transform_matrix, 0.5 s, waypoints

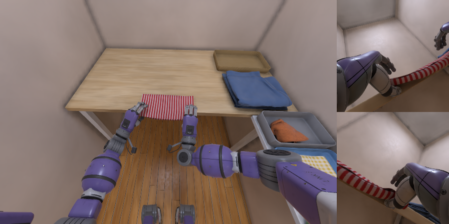R 512 -99 813, 92 -15 -37, 37 -6 93, 46, tips 15 16 124, 21 77 126, 4 77 125, -12 78 122. L 523 124 813, 82 -44 -38, -33 18 -93, 46, tips 15 -16 124, 24 -77 125, 6 -77 125, -10 -41 66. Base. Head 0 54. Camera 155 0 1314, 58 0 -81, 0 -100 0
right matrix: 0.160 0.370 0.915 0.512 0.987 -0.059 -0.149 -0.099 -0.001 0.927 -0.374 0.813; gripper: 0.046; thumb: 0.015 0.016 0.124; index: 0.021 0.077 0.126; middle: 0.004 0.077 0.125; ring: -0.012 0.078 0.122
left matrix: -0.471 -0.332 0.817 0.523 -0.882 0.175 -0.437 0.124 0.002 -0.927 -0.376 0.813; gripper: 0.046; thumb: 0.015 -0.016 0.124; index: 0.024 -0.077 0.125; middle: 0.006 -0.077 0.125; ring: -0.010 -0.041 0.066
base: 0.000 0.000 0.000
head: -0.001 0.948

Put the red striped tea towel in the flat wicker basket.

right matrix: 0.160 0.370 0.915 0.510 0.987 -0.058 -0.148 -0.099 -0.001 0.927 -0.374 0.812; gripper: 0.016; thumb: 0.015 0.033 0.124; index: 0.021 0.064 0.126; middle: 0.004 0.064 0.125; ring: -0.012 0.065 0.122
left matrix: -0.471 -0.332 0.817 0.521 -0.882 0.175 -0.437 0.126 0.002 -0.927 -0.375 0.812; gripper: 0.015; thumb: 0.015 -0.033 0.124; index: 0.024 -0.063 0.126; middle: 0.006 -0.064 0.125
head: -0.001 0.947
